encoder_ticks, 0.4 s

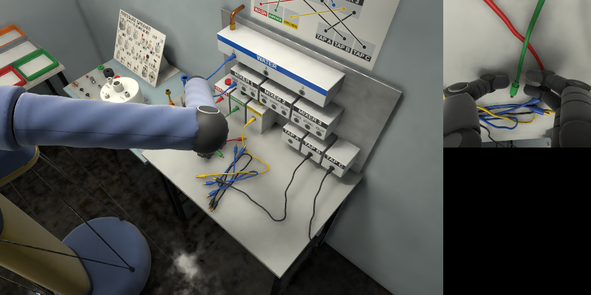R joints 70 34 -106 92 -72 -33 139, 727 -259 809, 14 -25 -96, 98 19 10, 25, tips 0 -24 159, 15 23 160, -15 23 160. Torso joints 923. Base. Camera 255 -969 1961, 35 49 -80, 76 -64 -6
2841,2434,842,3091,1232,1675,3634,25,0,-24,159,15,23,160,-15,23,160,923,0,0,2048

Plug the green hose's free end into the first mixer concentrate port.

2844,2470,859,3088,1279,1754,3563,25,0,-25,159,15,23,160,-15,23,160,922,0,0,2048
